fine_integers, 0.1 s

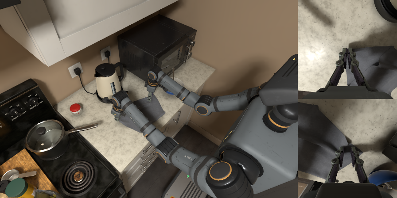R 621 -126 930, 7 2 -100, 34 -94 0, 20. L 654 138 949, 22 1 -98, 22 -97 4, 2. Camera 181 463 1816, 38 -50 -78, -76 -65 4
62134,-12620,93043,-30836,-5424,-1191,1990,65356,13770,94918,30911,3511,3450,192

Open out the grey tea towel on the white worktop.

61211,-12947,92729,-30846,-5432,-1092,1995,63611,16739,95302,30682,6376,2774,0
